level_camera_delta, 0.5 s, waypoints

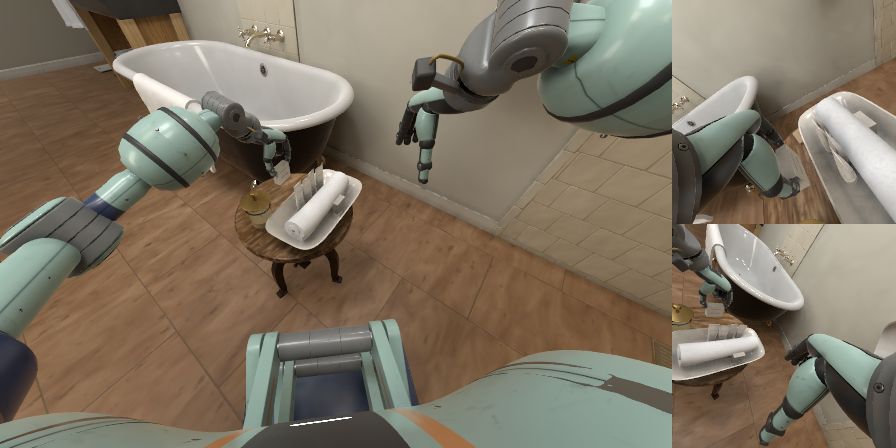R 138 230 353, 0 100 0, -10 0 99, 96, tips 15 -12 123, 21 106 124, 4 106 125, -13 107 122. L -161 389 545, 0 100 1, -46 1 -89, 32, tips 15 -14 124, 15 -77 125, 6 -44 64, -10 -41 57. Camera 1001, 0 77 64, 100 0 0

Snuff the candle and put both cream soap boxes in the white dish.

R500500500500500500500 L579461435499504500485t501484498i502515498m500499499r500499499
